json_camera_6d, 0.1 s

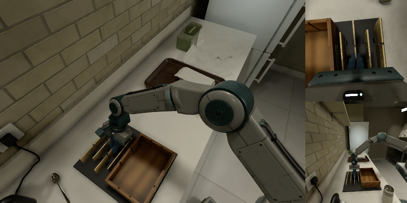R -163 199 719, -24 83 50, -84 -44 32, 3. Camera 734, 1 -62 -78
{"arm": {"position": [-0.163, 0.199, 0.719], "rotation": [-0.483, 0.343, -0.806, -0.841, -0.438, 0.318], "gripper": 0.003}}

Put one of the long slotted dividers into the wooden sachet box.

{"arm": {"position": [-0.163, 0.199, 0.719], "rotation": [-0.483, 0.343, -0.806, -0.841, -0.438, 0.318], "gripper": 0.000}}
